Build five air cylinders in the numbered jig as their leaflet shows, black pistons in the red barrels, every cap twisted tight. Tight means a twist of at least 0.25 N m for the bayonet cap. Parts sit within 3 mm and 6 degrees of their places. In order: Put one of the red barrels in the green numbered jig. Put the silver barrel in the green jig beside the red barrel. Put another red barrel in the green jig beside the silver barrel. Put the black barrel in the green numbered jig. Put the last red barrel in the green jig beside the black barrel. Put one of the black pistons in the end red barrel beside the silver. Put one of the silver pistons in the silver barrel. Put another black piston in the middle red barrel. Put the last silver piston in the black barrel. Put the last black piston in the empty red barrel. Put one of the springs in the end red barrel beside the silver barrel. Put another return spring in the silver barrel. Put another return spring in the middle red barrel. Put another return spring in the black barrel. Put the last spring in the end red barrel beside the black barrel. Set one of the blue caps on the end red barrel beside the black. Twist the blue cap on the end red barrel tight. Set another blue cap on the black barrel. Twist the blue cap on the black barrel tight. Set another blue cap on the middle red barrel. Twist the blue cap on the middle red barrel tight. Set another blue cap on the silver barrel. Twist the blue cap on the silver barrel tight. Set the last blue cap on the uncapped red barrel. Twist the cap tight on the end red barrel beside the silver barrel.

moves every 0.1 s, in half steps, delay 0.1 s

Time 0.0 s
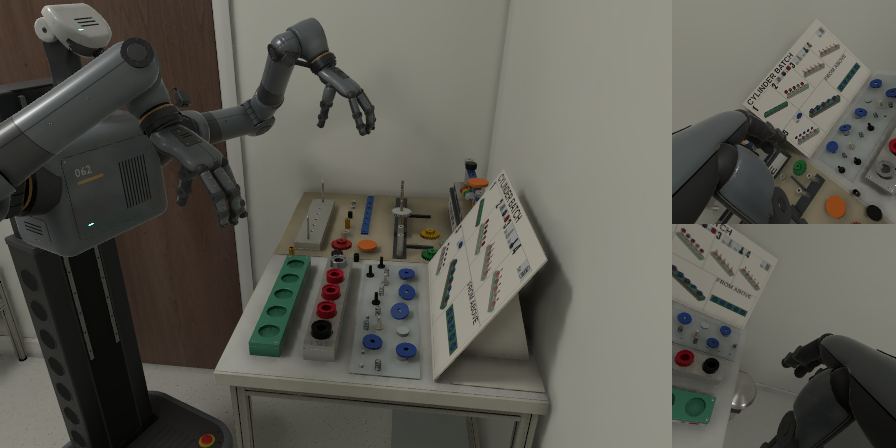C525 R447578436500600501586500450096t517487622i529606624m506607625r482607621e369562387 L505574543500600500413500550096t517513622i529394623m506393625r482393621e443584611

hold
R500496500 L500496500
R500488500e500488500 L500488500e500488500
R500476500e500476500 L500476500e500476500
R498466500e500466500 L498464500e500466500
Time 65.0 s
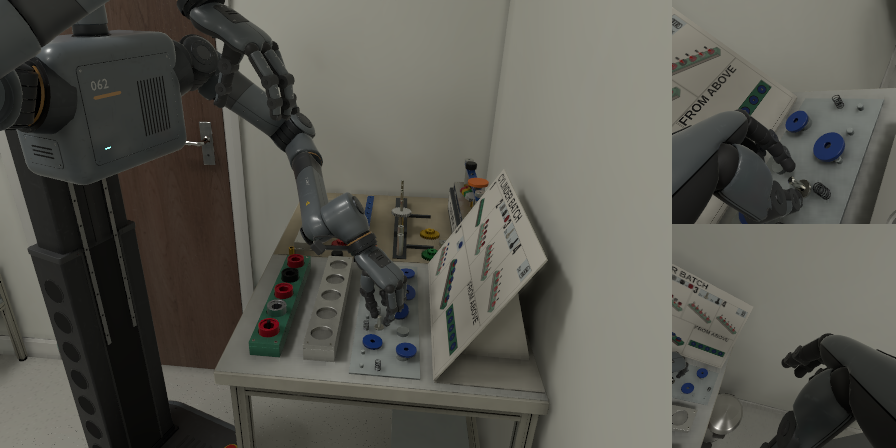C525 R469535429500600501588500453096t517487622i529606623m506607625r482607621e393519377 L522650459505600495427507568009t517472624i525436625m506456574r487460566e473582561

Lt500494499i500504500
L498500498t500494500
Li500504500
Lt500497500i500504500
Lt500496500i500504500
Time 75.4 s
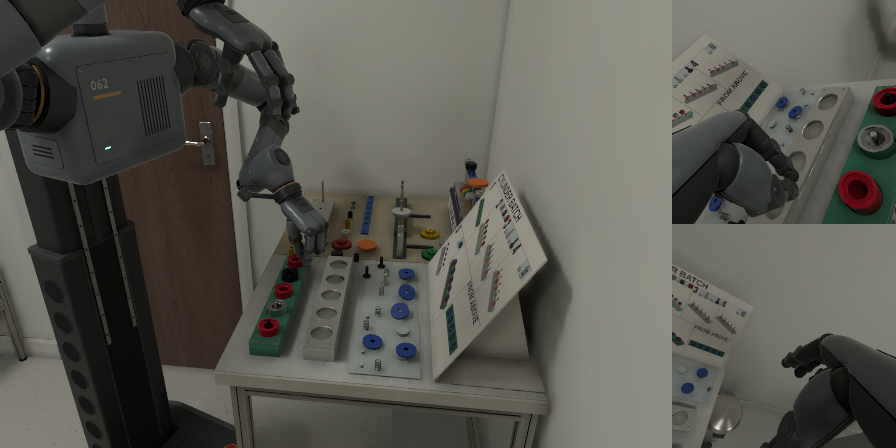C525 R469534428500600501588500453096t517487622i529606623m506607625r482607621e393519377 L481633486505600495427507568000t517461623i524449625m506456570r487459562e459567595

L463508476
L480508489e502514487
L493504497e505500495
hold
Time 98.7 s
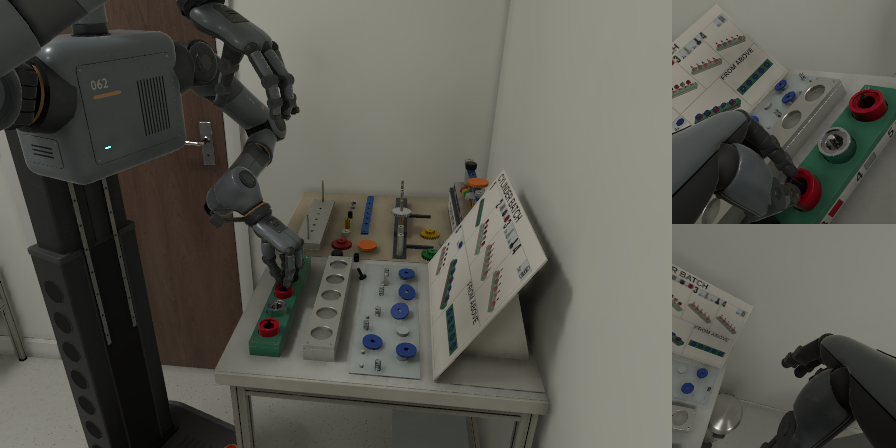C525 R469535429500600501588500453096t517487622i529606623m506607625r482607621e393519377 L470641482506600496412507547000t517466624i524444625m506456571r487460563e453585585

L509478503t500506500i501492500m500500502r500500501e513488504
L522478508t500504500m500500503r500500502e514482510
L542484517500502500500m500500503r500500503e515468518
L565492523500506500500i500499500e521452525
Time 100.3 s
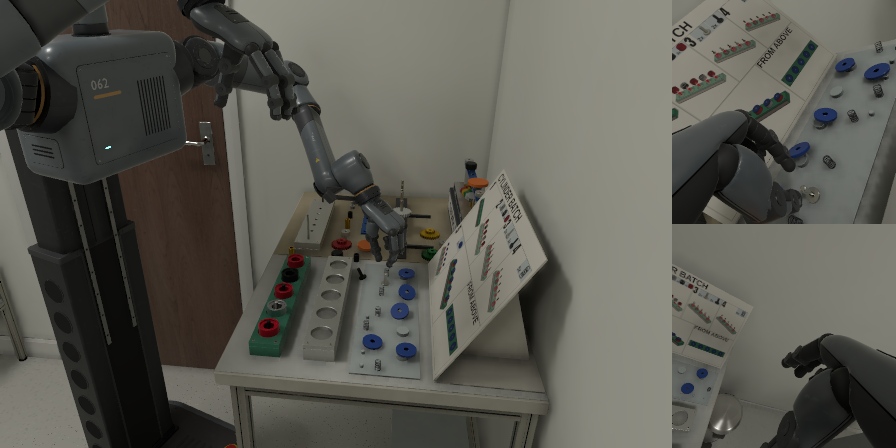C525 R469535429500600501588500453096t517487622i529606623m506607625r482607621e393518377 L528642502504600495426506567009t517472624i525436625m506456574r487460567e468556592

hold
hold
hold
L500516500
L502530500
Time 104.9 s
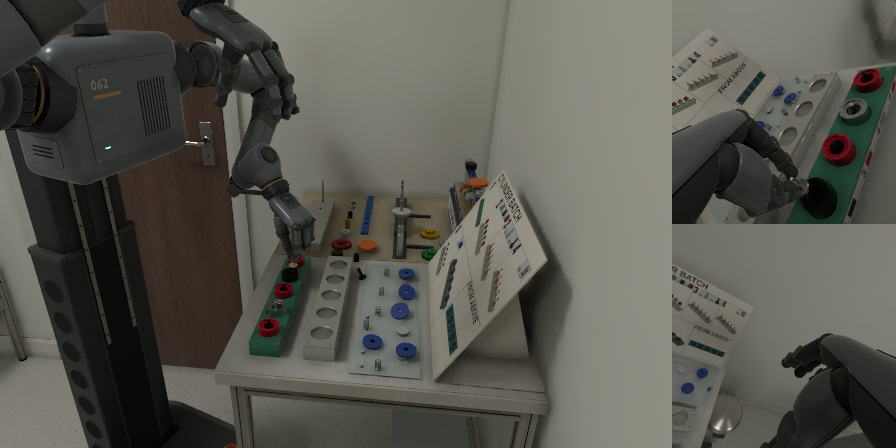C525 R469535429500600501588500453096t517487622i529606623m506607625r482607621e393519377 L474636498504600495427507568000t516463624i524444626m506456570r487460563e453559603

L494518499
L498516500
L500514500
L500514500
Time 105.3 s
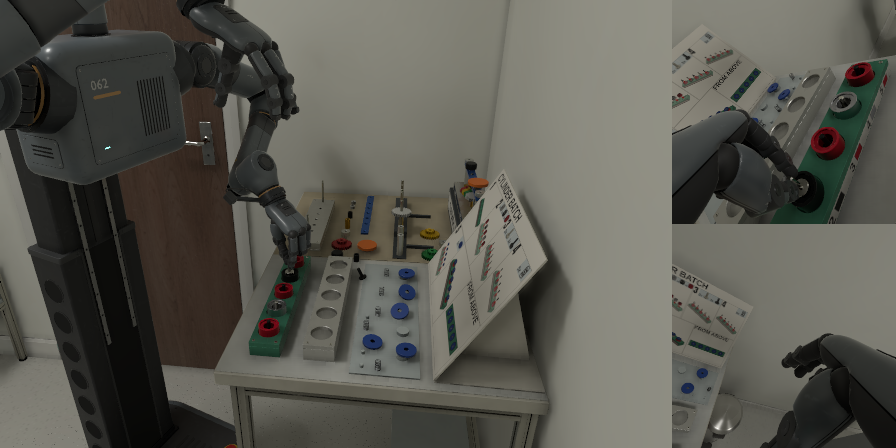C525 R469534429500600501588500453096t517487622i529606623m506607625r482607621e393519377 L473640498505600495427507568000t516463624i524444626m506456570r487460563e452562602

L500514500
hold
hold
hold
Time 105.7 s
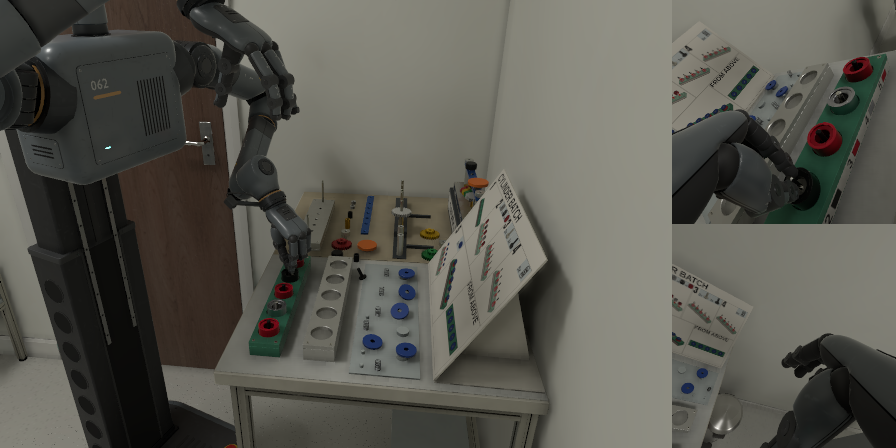C525 R469535429500600501588500453096t517487622i529606623m506607625r482607621e393519377 L473642498505600495427507568000t516463624i524444626m506456570r487460563e451564602

Lt501498499i500503499
L500498500t501500500i500501500
L500496500t500501500i500499500
L500494500t500501500i500498500
L500488500t500502500i500497500
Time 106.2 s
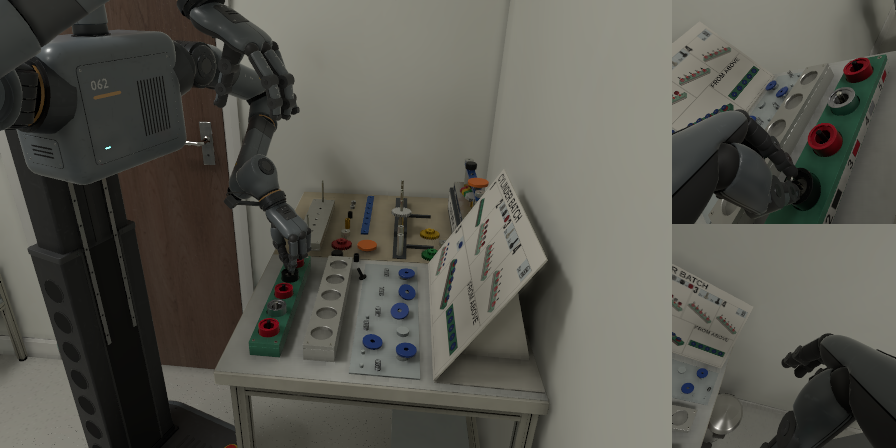C525 R469535429500600501588500453096t517487622i529606623m506607625r482607621e393519377 L473642498505600495427507568000t517464624i524444626m506456570r487460563e451564602

L502480502500502498500t500503500i500497500
L513478504501514496500t500508500i501492500m500500502r500500501
L526480508503526493500t500506499i500494499m500500503r500500502
L545488512503532491500m500500503r500500503
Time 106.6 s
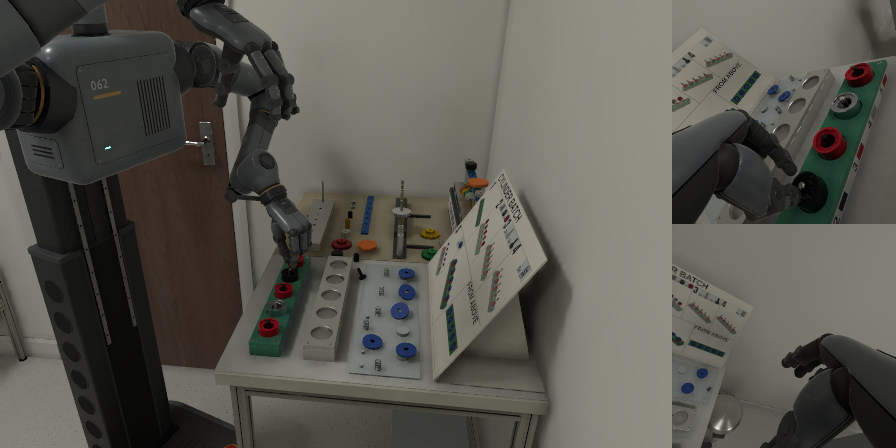C525 R469535429500600501588500453096t517487622i529606623m506607625r482607621e393519377 L473639498505600495428508569002t516467624i525441626m506456570r487460563e452560603

L562496517503534491500t500501500m500500502
L577498523503534491500m500500502
L585498523503532491500r500500501
L588500525503532491500i500501500
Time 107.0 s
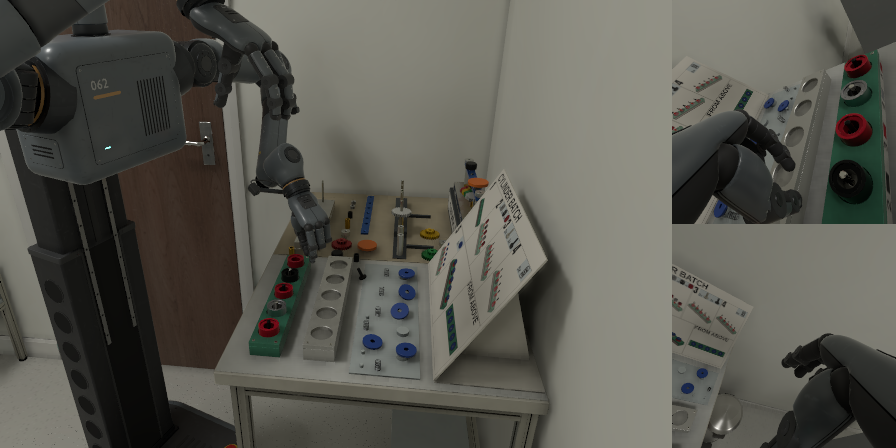C525 R469535429500600501588500453096t517487622i529606623m506607625r482607621e393519377 L487637502511599495451510587010t516472624i525435625m506456574r487460566e457548603

L586502525501534494500
L577510523501534492500
L564518517503532491500
L541526511503532491500
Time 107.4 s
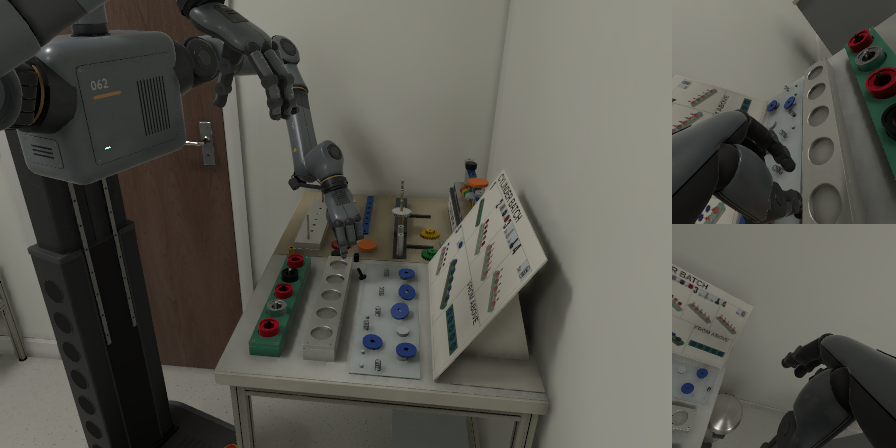C525 R469534429500600501588500453096t517487622i529606623m506607625r482607621e393519377 L504637507515599493472511595009t516472624i525436625m506456575r487460567e463541600

L521528506503530491500
L507520505501518496500
hold
hold
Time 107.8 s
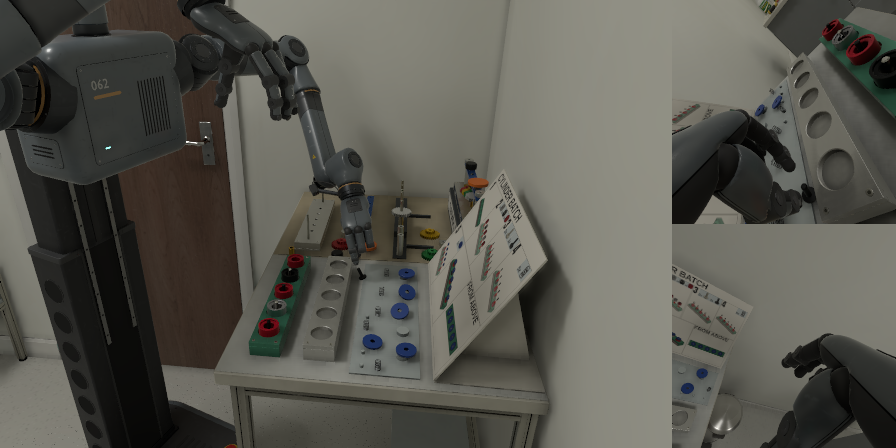C525 R470535428500600501588500453096t517487622i529606623m506607625r482607621e393519377 L512643509519598490496511599009t516472624i525436625m506456575r487460567e469541595

hold
L502516498
L505530495
L506530497
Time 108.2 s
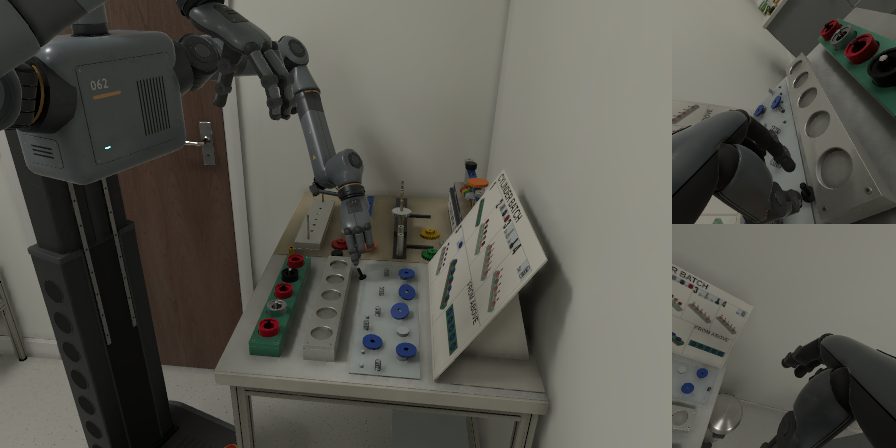C525 R469534429500600501588500453096t517487622i529606623m506607625r482607621e393519377 L512643509519598490496511599009t516472624i525436625m506456575r487460567e469542595

L504522499
L502516498
L502510498
L500506498
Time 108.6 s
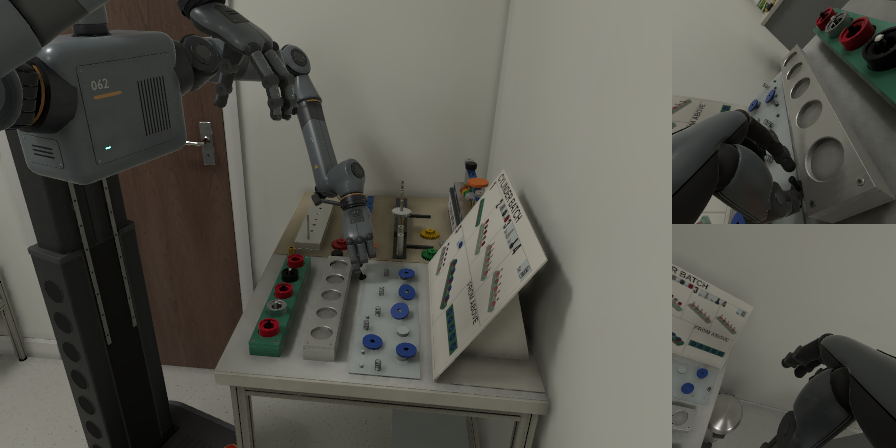C525 R469535429500600501588500453096t517487622i529606623m506607625r482607621e393519377 L513650508519598490496510599009t516472624i525436625m506456575r487460567e470547593

hold
hold
hold
Lt501497500i500502500
Lt501494500i500505500
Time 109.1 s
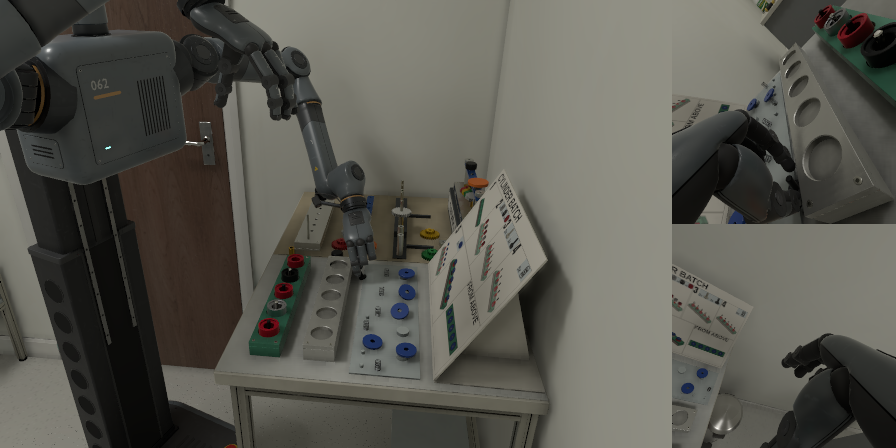C525 R469535429500600501588500453096t517487622i529606623m506607625r482607621e393519377 L513651508519598490496511599009t516472624i525436625m506456575r487460567e470548593

L502498500
Lt500495500i500505500
Lt500495500i500505500
Lt500495500i500505500
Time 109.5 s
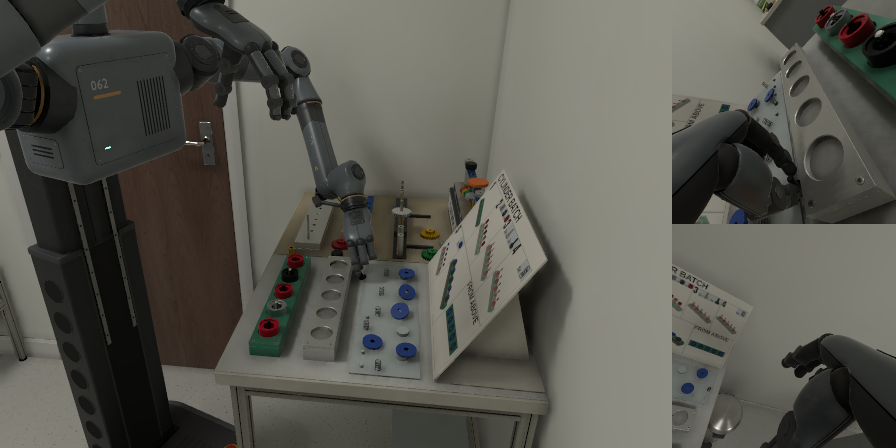C525 R469535429500600501588500453096t517487622i529606623m506607625r482607621e393519377 L513650508519598490496510599000t517466624i524442625m506456575r487460567e470548593

Lt500495500i500506500
Lt500497499i500504499m500500499r500500499
Li500504498m500500497r500500498
Lr500500497
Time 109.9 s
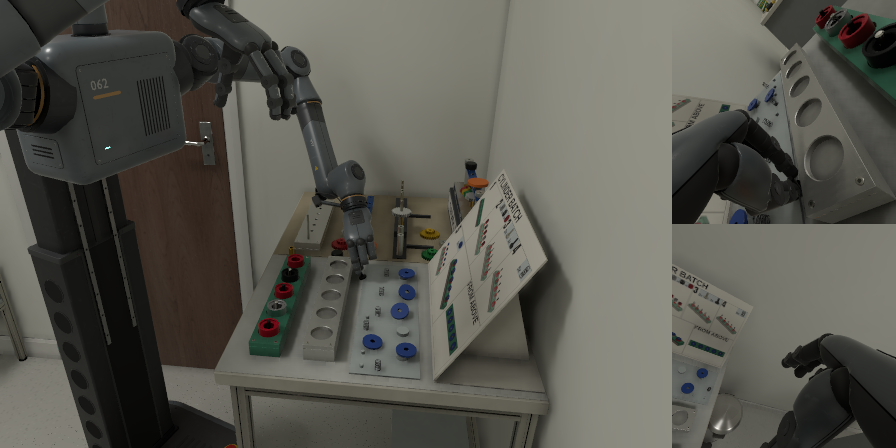C525 R469534429500600501588500453096t517487622i529606623m506607625r482607621e393519377 L513650508519598490496511599000t516464624i524444626m506456574r487460566e470548593

Lm500500497r500500497
Lm500500498
hold
hold
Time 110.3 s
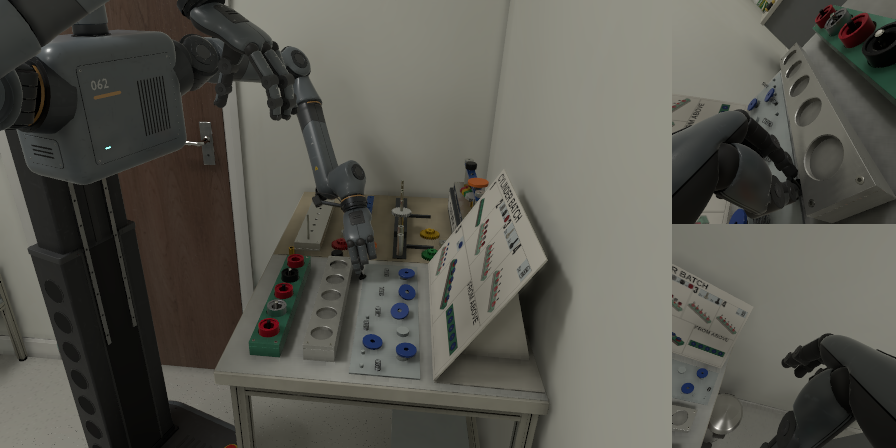C525 R469535429500600501588500453096t517487622i529606623m506607625r482607621e393519377 L513650508519598490496510599000t516464624i524444625m506456571r487460563e470548593

L496490503
L496476503500498500500
L498460500497488507500
L498450500497474515500
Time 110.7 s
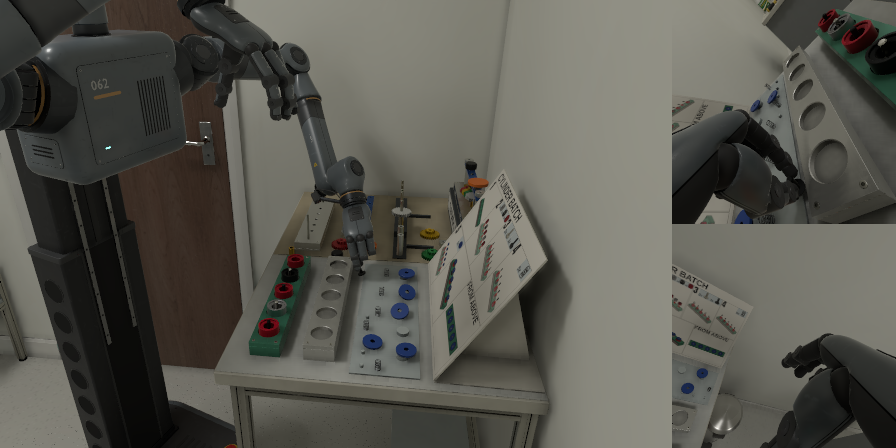C525 R469535429500600501588500453096t517487622i529606623m506607625r482607621e393519377 L513647508519598491494511599000t516464624i524444625m506456571r487460563e469546594

L488440502495468519500
L470438505495468519500
L447458512495470519500
L428482515495470519500e455488534
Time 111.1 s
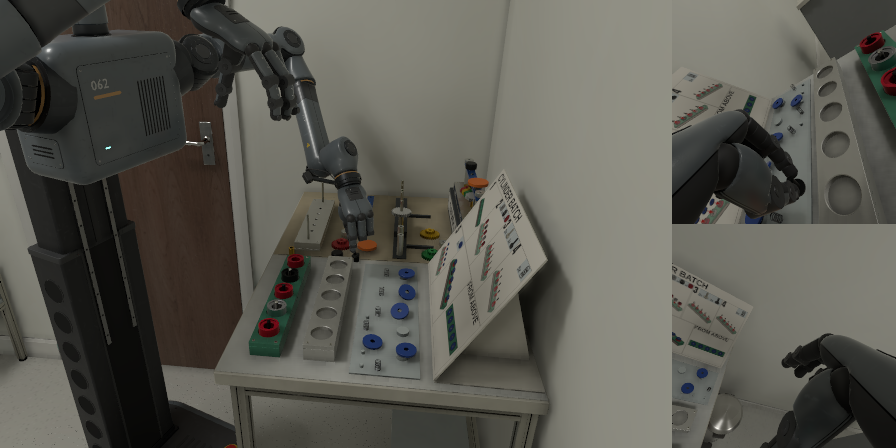C525 R470535428500600501588501453096t517487622i529606623m506607625r482607621e393519377 L508634509507599490469512594000t516464624i524444625m506456571r487460563e466536598

L418496517495470517500t502497499m500500499r500499499e451498535
L414500517495470517500e452500529
L419502514495468519500e456498526
L429502513495468519500
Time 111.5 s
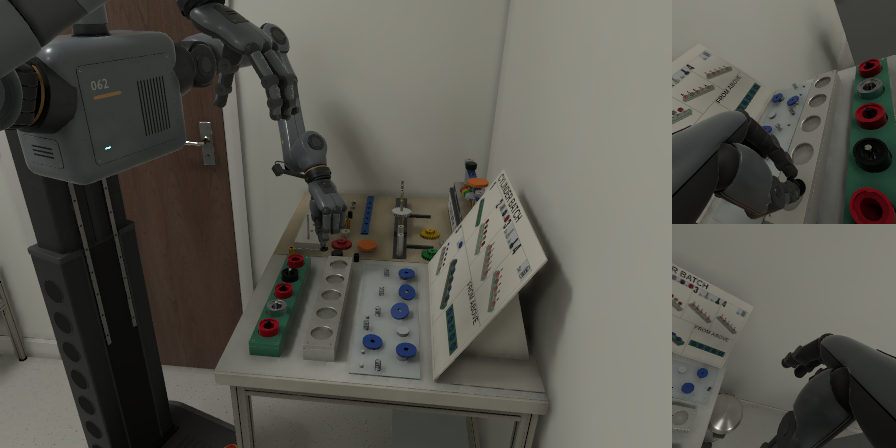C525 R469535429500600501588500453096t517487622i529606623m506607625r482607621e393519377 L492633513498599488450509586000t517464624i524444625m506456570r487459562e456534605

L445508510496468521500
L461512509495470519500
L479510506496480513500
L492506503499492506500
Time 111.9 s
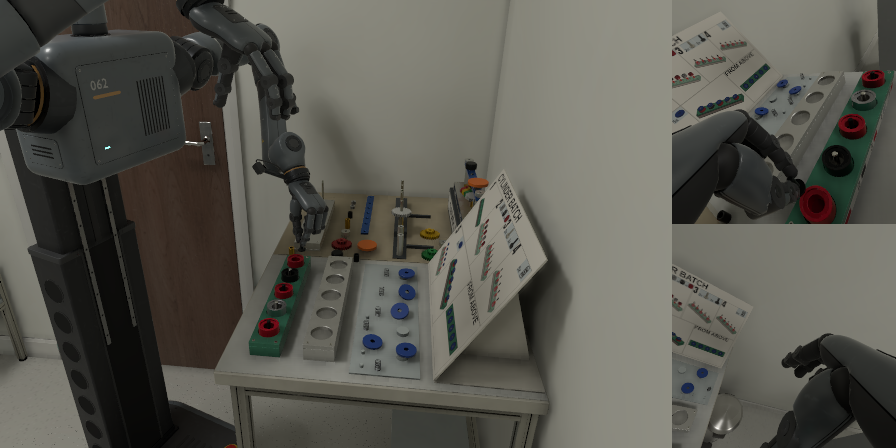C525 R469535428500600501588500453096t517487622i529606623m506607625r482607621e393519377 L479634515486597482428503570000t517464624i524444625m506456570r487459562e449535609

hold
L500500500500500500500
hold
hold
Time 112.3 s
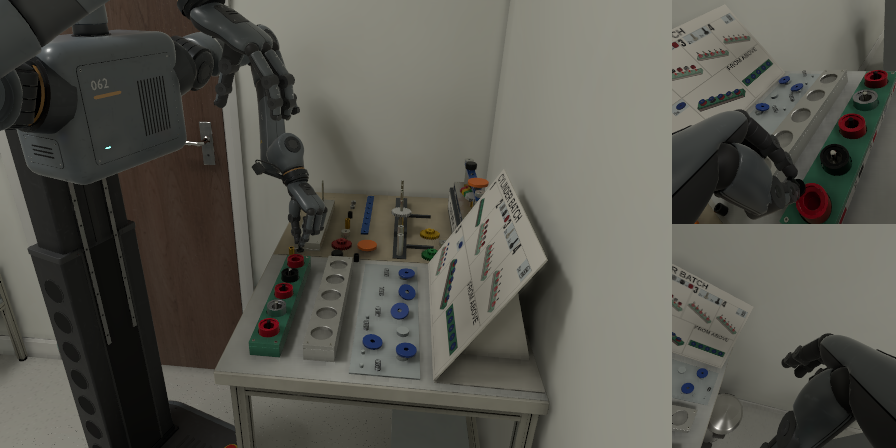C525 R469535429500600501588500453096t517487622i529606623m506607625r482607621e393519377 L479635515485597481427502568000t517464624i524444625m506456570r487459562e448535609

L488510500
L478520500
L484522501
L494518501
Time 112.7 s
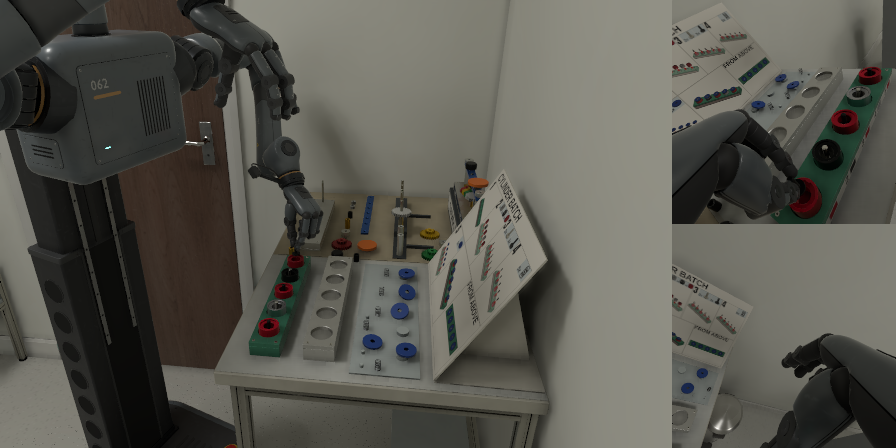C525 R469535429500600501588500453096t517487622i529606623m506607625r482607621e393519377 L476638515485597481427502568000t517464624i524444625m506456570r487459562e447538610

L498516500
L500512500
L502512500
L500514500
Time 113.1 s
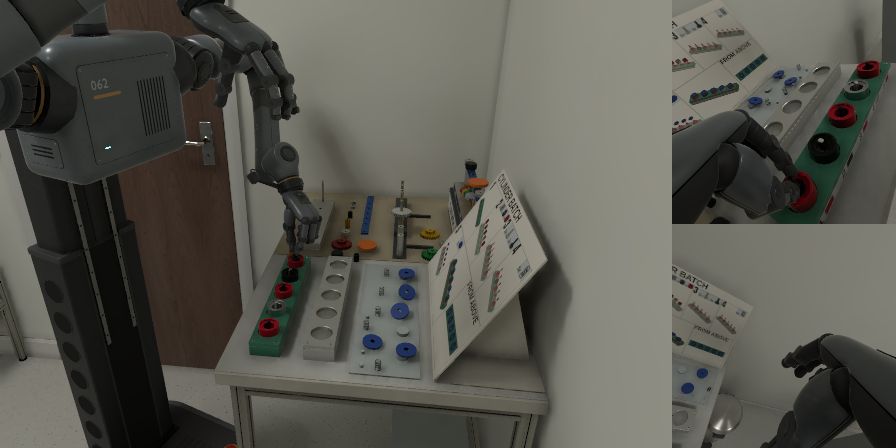C525 R469535429500600501588500453096t517487622i529606623m506607625r482607621e393519377 L475641515485597481427502568000t517464624i524444625m506456570r487459562e446542610

hold
hold
hold
Lt501498500i500501500
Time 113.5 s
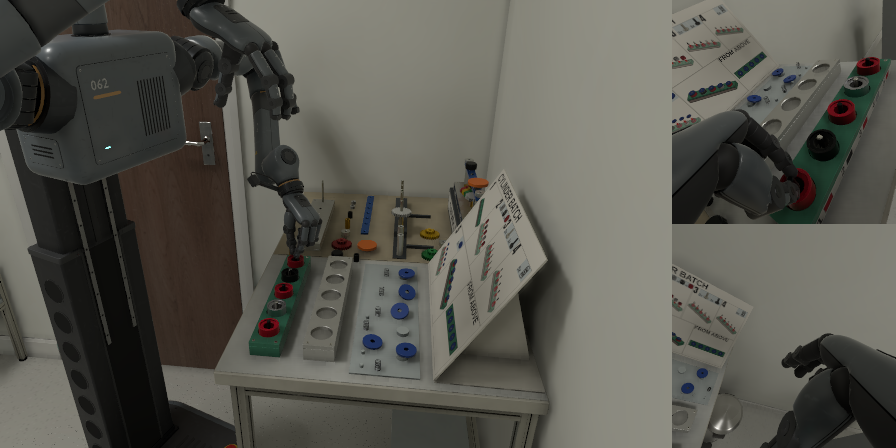C525 R469535429500600501588500453096t517487622i529606623m506607625r482607621e393519377 L475642515485597481427502568000t517464624i524444625m506456570r487459562e446544610

L500498500t500501500i500501500
L500496500i500499500
L500494500t500502500i500499500
L500488500t500502500i500497500
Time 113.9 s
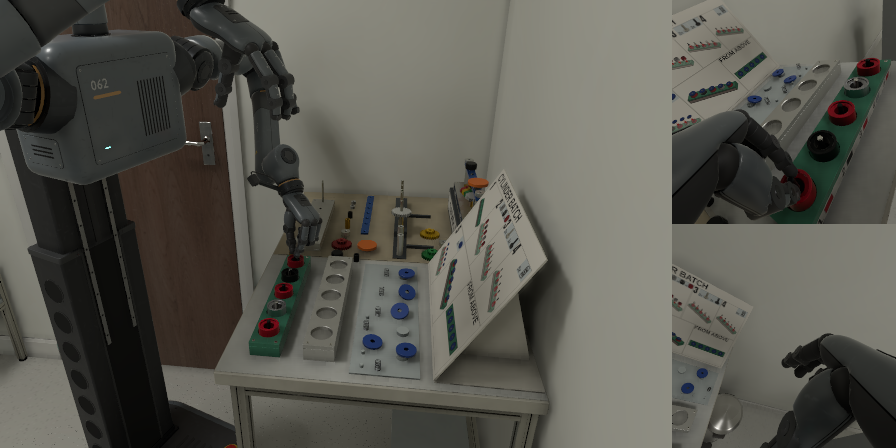C525 R469535429500600501588500453096t517487622i529606623m506607625r482607621e393519377 L475642515485597481427502568000t517465624i524443625m506456570r487459562e446544610

L502480498t500503500i500497500
L508478490t500505500i501493500m500500502r500501502
L521480480m500500503r500501503
L536488465502500498500m500500504r500501503
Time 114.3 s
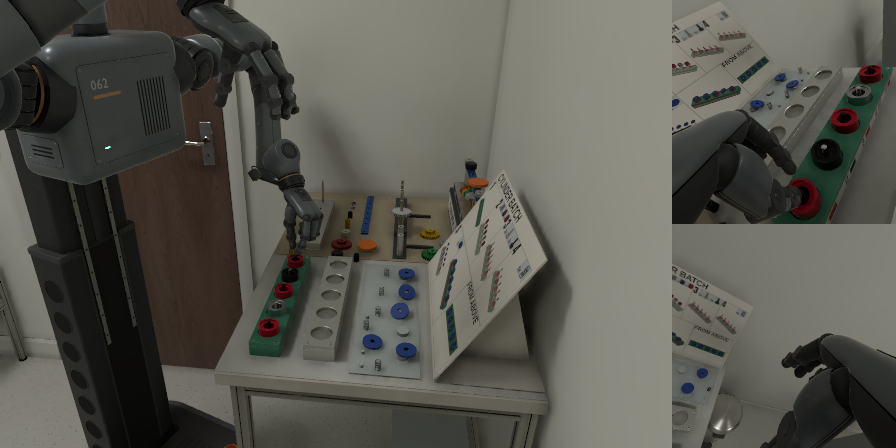C525 R469534429500600501588500453096t517487622i529606623m506607625r482607621e393519377 L477638514485597481427502568006t517469624i525438625m506456571r487459563e447540610

L550494452505500493500m500500503r500500503
L560498440505500493500
L567500433507498493500m500500501
L569498429506498491500e554552452
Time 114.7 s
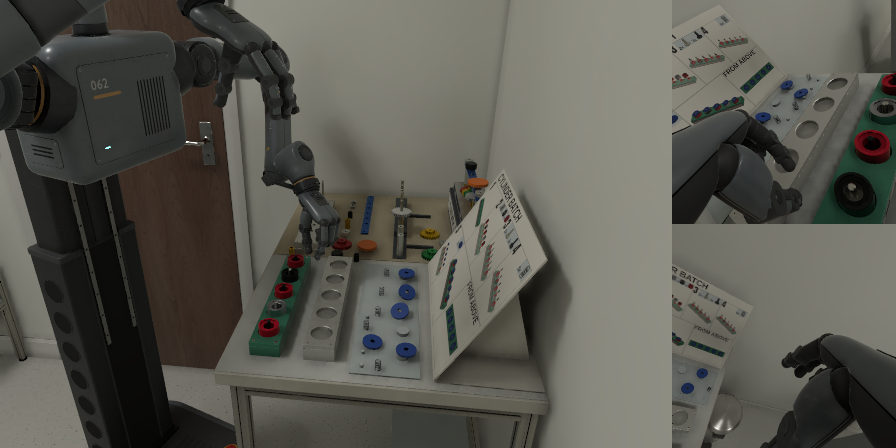C525 R469534429500600500588500453096t517487622i529606623m506607625r482607621e393519377 L489637502489598484427503568009t517471624i525435625m506456574r487460566e455546605

L569498429506500491500
L569498431506500491500
L569498431506500491500
L569498431506498491500
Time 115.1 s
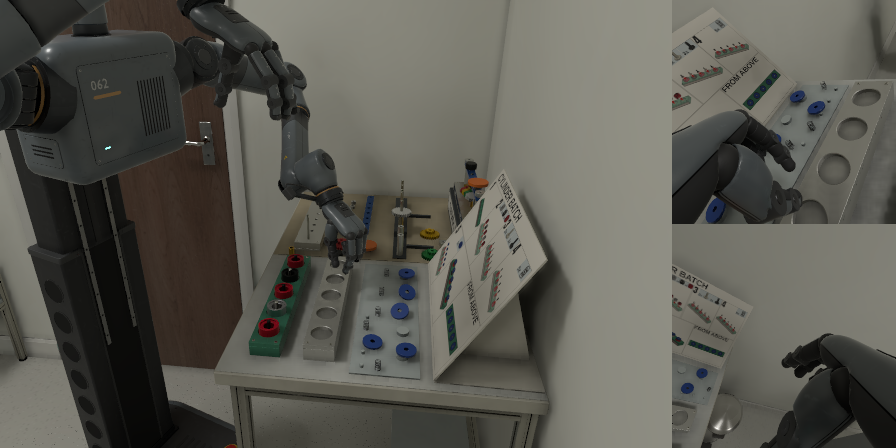C525 R469535428500600500588500453096t517487622i529606623m506607625r482607621e393519377 L504637487495599489427504568009t517471624i525435625m506456575r487460567e467557593

L567500431506498489500
L557514443504500491500e531528437
L545530455503500493500
L530536472503500493500
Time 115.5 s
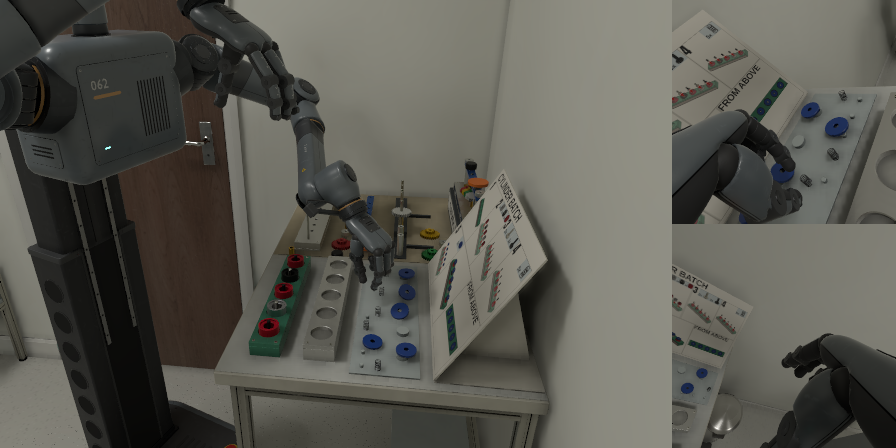C525 R469535428500600500588500453096t517487622i529606623m506607625r482607621e393519377 L518639473501600494427505568009t517471624i525435625m506456575r487460567e476565578

L514534487503498493500
L506520497
L500508500
hold
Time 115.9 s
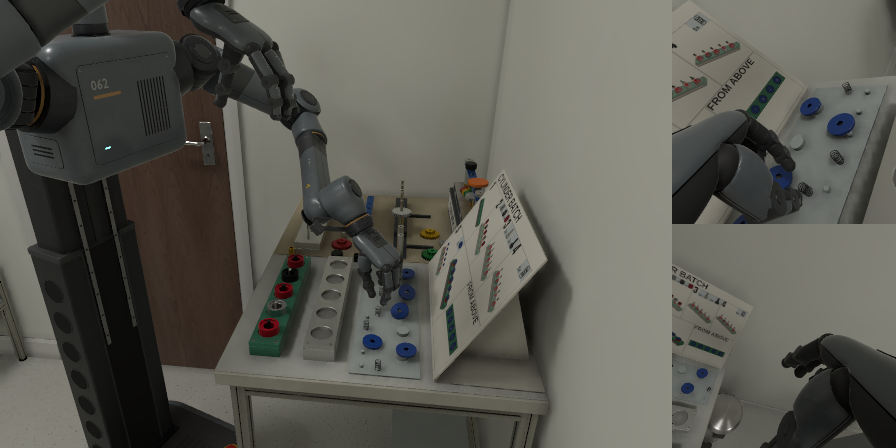C525 R469535429500600501588500453096t517487622i529606623m506607625r482607621e393519377 L521645470505600496427506568009t517471624i525435625m506456575r487460567e476570572

hold
L502512500
L502524500
L502526500
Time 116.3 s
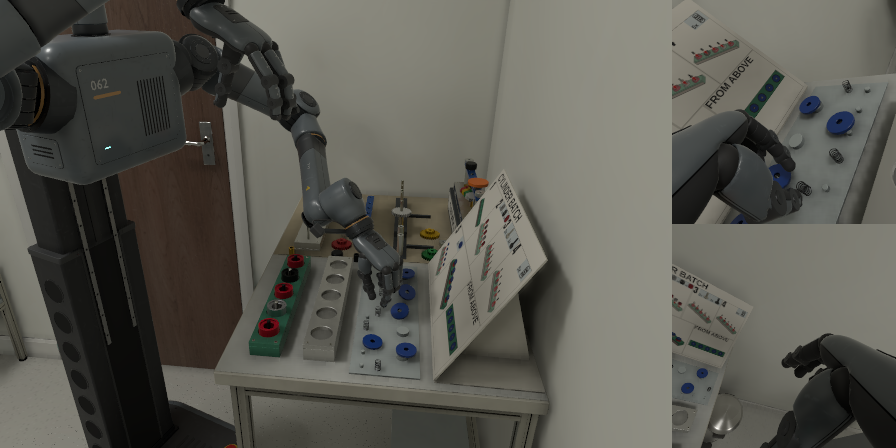C525 R469535428500600501588500453096t517487622i529606623m506607625r482607621e393519377 L521646470505600495427507568009t517471624i525435625m506456575r487460567e476571571

L502522500
L500516500
L500512498
hold
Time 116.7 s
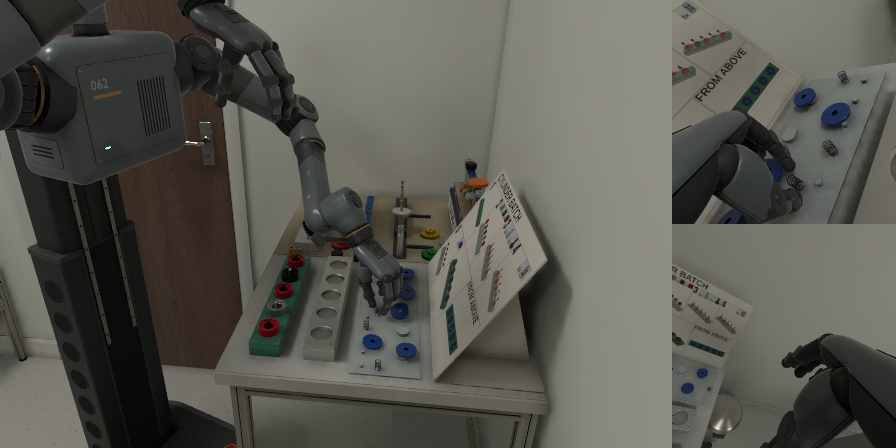C525 R469535429500600501588500453096t517487622i529606623m506607625r482607621e393519377 L521651470505600495427507568009t517471624i525435625m506456575r487460567e475574570

hold
hold
Lt500494500i499506500
hold
Lt500494500i499507500
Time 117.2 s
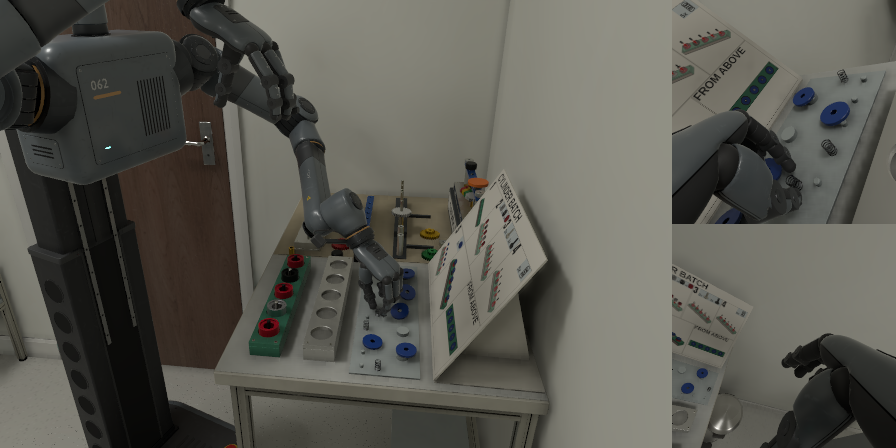C525 R469535429500600501588500453096t517487622i529606623m506607625r482607621e393519377 L522652470505600495427507568005t517468624i525438626m506456575r487460567e475574570

Lt500495500i499507500
Lt500499499i500503499
Lt501496498i500506497m500500498r500500498
L498494500i500505497m500500497r500500497
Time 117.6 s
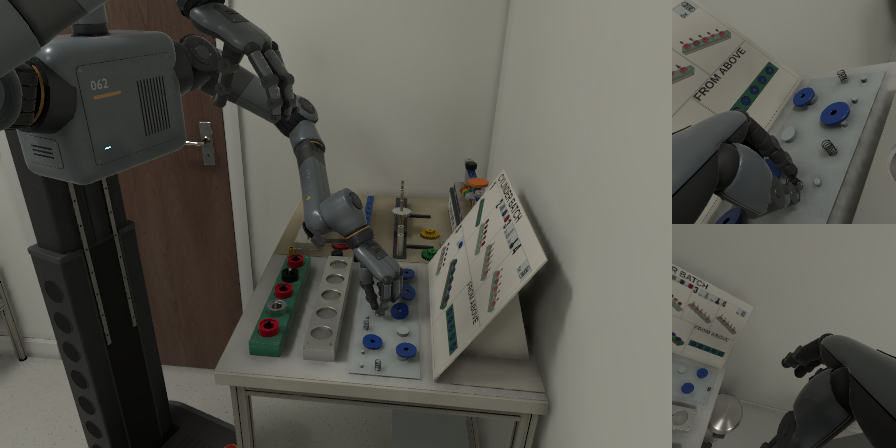C525 R469535428500600501588500453096t517487622i529606623m506607625r482607621e393519377 L522652470505600495427507568000t516466624i524442626m506456575r487460567e475574570

L498484500t501493499i499506499m500500497
L498466502m500500497r500500497
L500450502
L487440494e513466514
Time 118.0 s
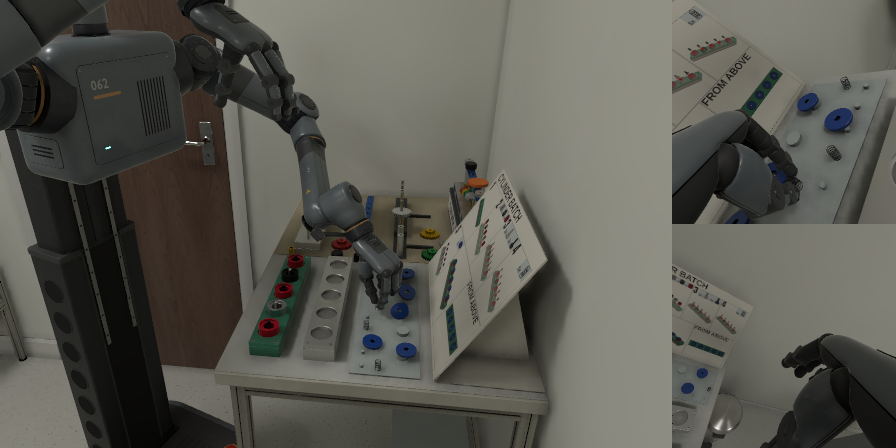C525 R469535428500600501588500453096t517487622i529606623m506607625r482607621e393519377 L521647470505600495427507568000t516465624i524443626m506456571r487459563e475573571

L463440484
L437454475
L415478467500502500500
L402496461
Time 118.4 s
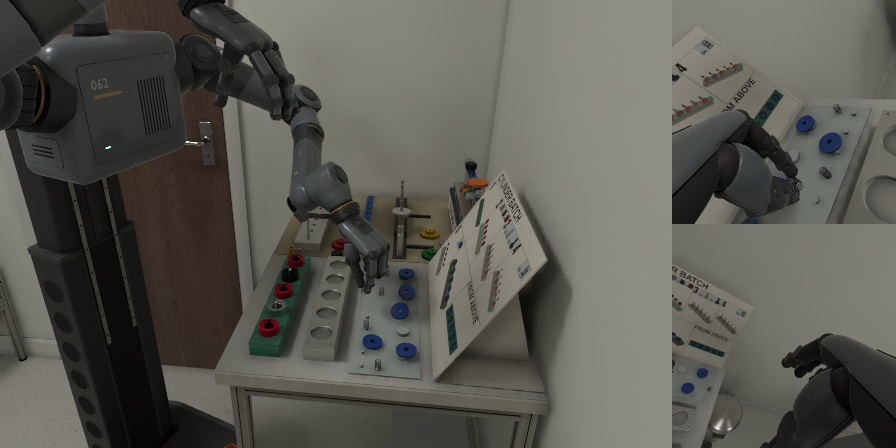C525 R469535429500600501588500453096t517487622i529606623m506607625r482607621e393519377 L511636466505600495427507568000t516465624i524443626m506456570r487460562e477568573

L400500461e491536475
L400500461e490536469
L399500459e487540464
L406500462e487540460
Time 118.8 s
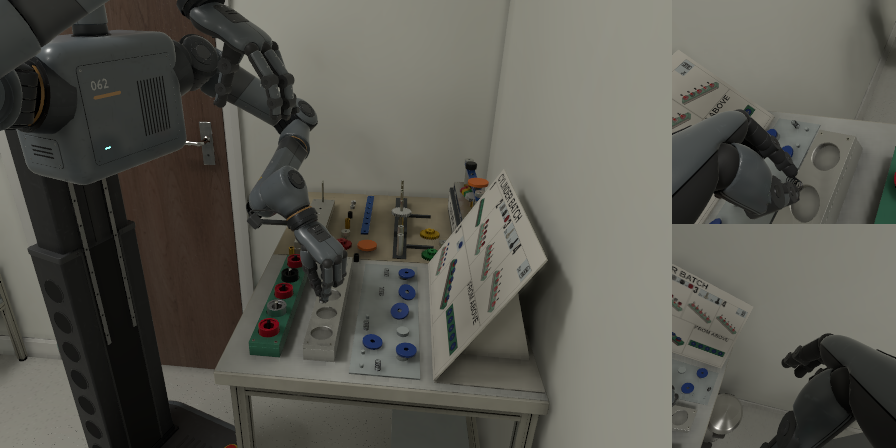C525 R469534429500600501588500453096t517487622i529606623m506607625r482607621e393519377 L489635458505600495427507568000t516465624i524443626m506456570r487460562e475576568

L415500467
L432502474
L447500479
L467500488
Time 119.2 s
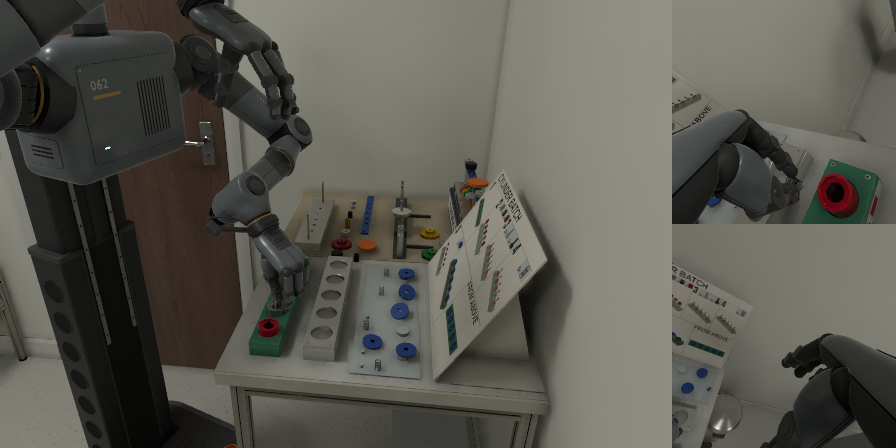C525 R469535428500600501588500453096t517487622i529606623m506607625r482607621e393519377 L472635451505600495427507568000t516465624i524443626m506456570r487460562e471584560

L485500495500500502500
hold
hold
hold
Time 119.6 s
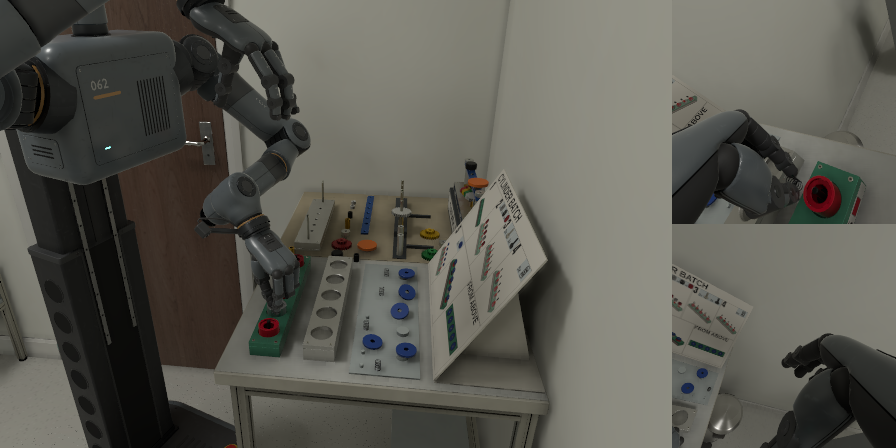C525 R469535428500600501588500453096t517487622i529606623m506607625r482607621e393519377 L469635450505600495427507568000t516465624i524443626m506456570r487460562e470586558

L489506496
L481512493
L485514495
L496514499
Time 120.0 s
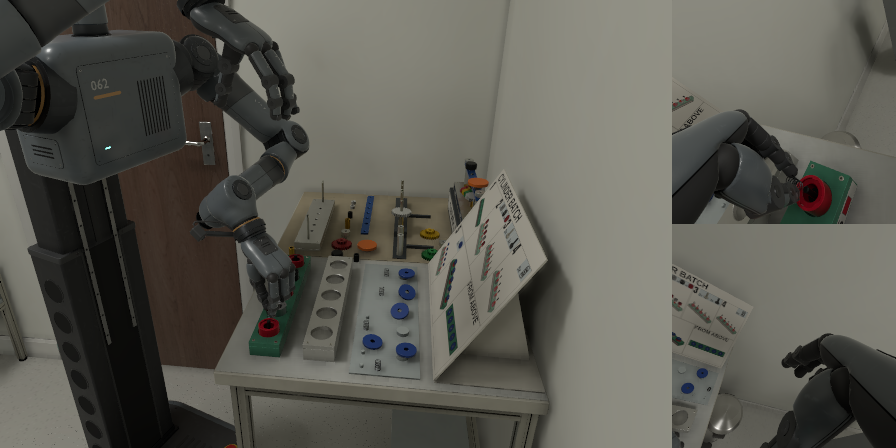C525 R469535429500600501588500453096t517487622i529606623m506607625r482607621e393519377 L467637449504600495427507568000t516465624i524443626m506456570r487460562e469587557

L498516500
L500516502
L500516500
L500516500t502494498i499507497m500500499r500499499e502498500
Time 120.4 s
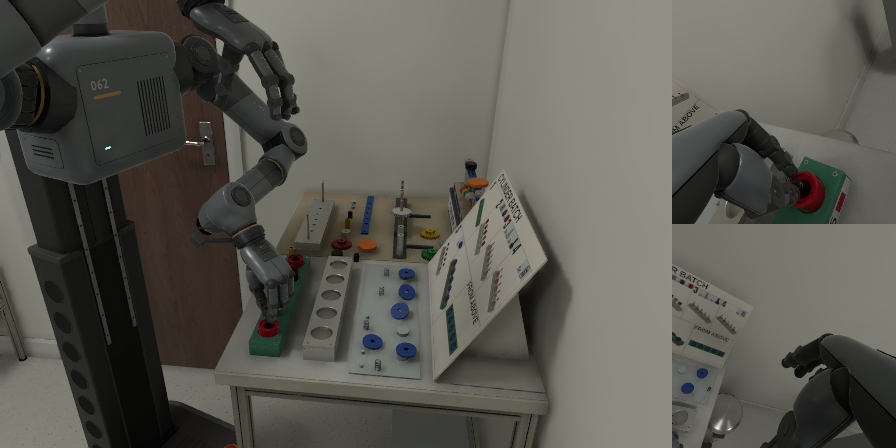C525 R469535429500600501588500453096t517487622i529606623m506607625r482607621e393519377 L466640449504600495427507568000t516465624i524443626m506456570r487460562e468589556

hold
hold
L500500500
hold
Lt502496499i500505498
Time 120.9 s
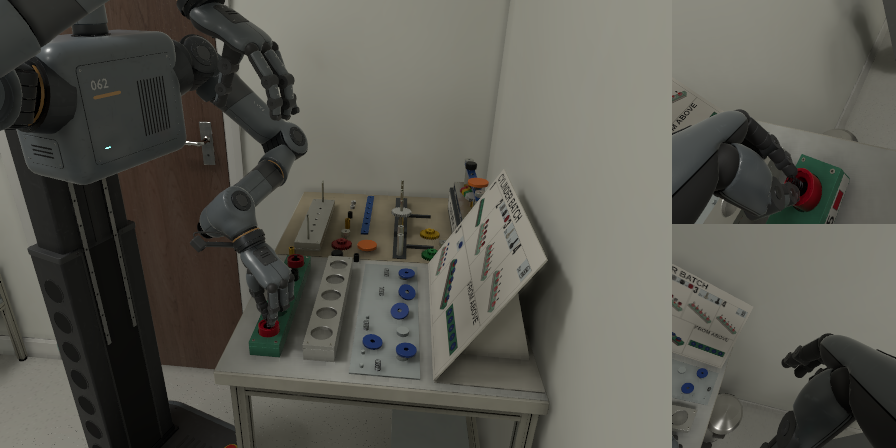C525 R469535428500600501588500453096t517487622i529606623m506607625r482607621e393519377 L466642449504600495427507568000t516465624i524443625m506456569r487459561e468588556

Lt501499500i500502500
L500498500t500501500i500499500
L500496500i500499500
L500494500t500502500i500498500
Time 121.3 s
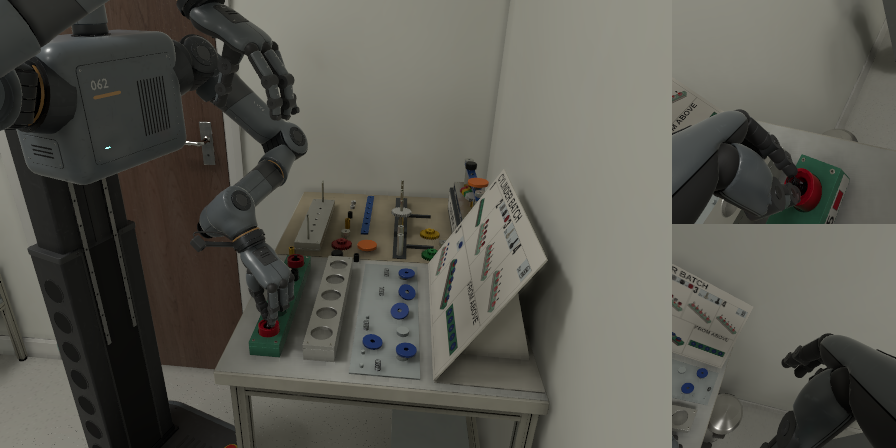C525 R469535428500600501588500453096t517487622i529606623m506607625r482607621e393519377 L466642449504600495427507568001t516467624i524442626m506456569r487459561e468588556

L500488500t500502500i500498500
L502480502t500505500i501494500m500500501r500500501
L513478504m500500503r500501503
L525480506i500496499m500500504r500501504
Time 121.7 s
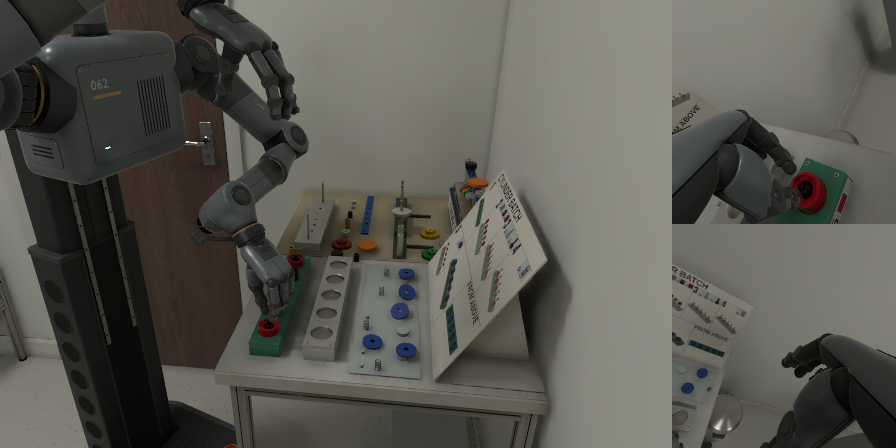C525 R469535428500600501588500453096t517487622i529606623m506607625r482607621e393519377 L467639449504600495427507568007t516470624i525438626m506456570r487459562e469588556

L545488510m500500504r500501504
L565494513
L578500516t501500500e521468525
L587500519m500500501e523464524
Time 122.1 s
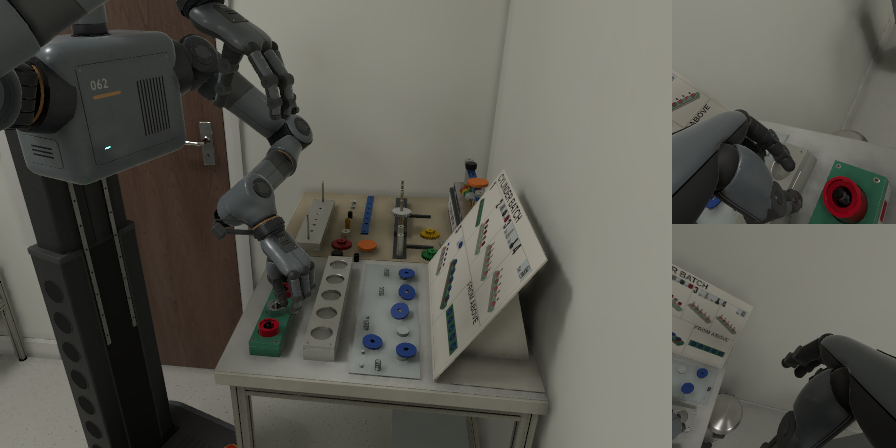C525 R469535428500600501588500453096t517487622i529606623m506607625r482607621e393519377 L478637451504600495427507568010t516472624i525435625m506456574r487460566e472584560

L591500520e518466523
L589498519i500501500e515470518
L589500519e515472514
L586504517e514476510
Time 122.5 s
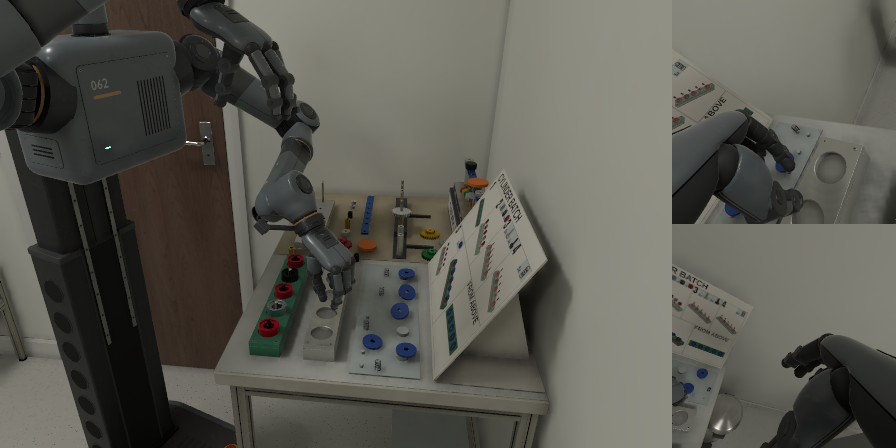C525 R469534429500600501588500453096t517487622i529606623m506607625r482607621e393519377 L496637455504600495427506568010t517472624i525435625m506456575r487460566e476577564

L574516515e507486503
L555532512e502498498
L534536508e497508494
L517534503e495512495
